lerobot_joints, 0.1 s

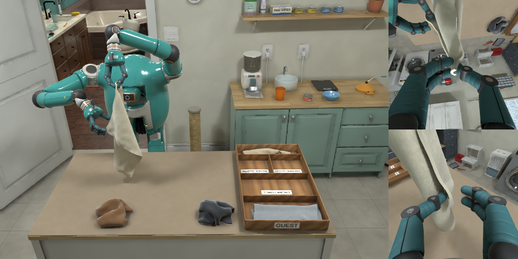R joints 75 60 -47 113 61 -44 119, 579 -43 1100, 62 65 -44, 72 -70 0, 25, tips 0 -21 145, 12 21 147, -12 22 146. L joints 132 37 -65 67 -97 103 138, 563 26 1307, 54 4 -84, 13 98 14, 0, tips 0 8 144, 12 -7 144, -12 -7 144. Torso joints 465. Base. Camera 2011 377 1878, -87 -1 -48, 0 100 -3
{"right_j1.pos": 75.4, "right_j2.pos": 60.3, "right_j3.pos": -46.8, "right_j4.pos": 112.7, "right_j5.pos": 61.1, "right_j6.pos": -44.4, "right_j7.pos": 118.6, "right_grip.pos": 20, "right_thumb_x.pos": 0.0, "right_thumb_y.pos": -20.7, "right_thumb_z.pos": 145.1, "right_index_x.pos": 11.5, "right_index_y.pos": 21.4, "right_index_z.pos": 146.5, "right_middle_x.pos": -11.5, "right_middle_y.pos": 21.8, "right_middle_z.pos": 146.1, "left_j1.pos": 131.6, "left_j2.pos": 37.1, "left_j3.pos": -65.2, "left_j4.pos": 67.2, "left_j5.pos": -96.8, "left_j6.pos": 102.7, "left_j7.pos": 137.5, "left_grip.pos": 0, "left_thumb_x.pos": 0.0, "left_thumb_y.pos": 8.5, "left_thumb_z.pos": 143.5, "left_index_x.pos": 11.5, "left_index_y.pos": -7.4, "left_index_z.pos": 144.4, "left_middle_x.pos": -11.5, "left_middle_y.pos": -6.6, "left_middle_z.pos": 144.5, "t1.pos": 464.6, "forward.pos": 0.0, "left.pos": 0.0, "turn_left.pos": 0.0}

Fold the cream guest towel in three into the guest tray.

{"right_j1.pos": 75.4, "right_j2.pos": 60.3, "right_j3.pos": -46.7, "right_j4.pos": 112.7, "right_j5.pos": 61.1, "right_j6.pos": -44.4, "right_j7.pos": 118.6, "right_grip.pos": 14, "right_thumb_x.pos": 0.0, "right_thumb_y.pos": -13.7, "right_thumb_z.pos": 143.1, "right_index_x.pos": 11.5, "right_index_y.pos": 16.4, "right_index_z.pos": 145.5, "right_middle_x.pos": -11.5, "right_middle_y.pos": 16.8, "right_middle_z.pos": 145.1, "left_j1.pos": 131.6, "left_j2.pos": 37.1, "left_j3.pos": -65.1, "left_j4.pos": 67.2, "left_j5.pos": -96.8, "left_j6.pos": 102.7, "left_j7.pos": 137.6, "left_grip.pos": 0, "left_thumb_x.pos": 0.0, "left_thumb_y.pos": -10.0, "left_thumb_z.pos": 133.2, "left_index_x.pos": 11.5, "left_index_y.pos": 5.7, "left_index_z.pos": 138.7, "left_middle_x.pos": -11.5, "left_middle_y.pos": 6.3, "left_middle_z.pos": 137.8, "t1.pos": 464.6, "forward.pos": 0.0, "left.pos": 0.1, "turn_left.pos": 0.0}
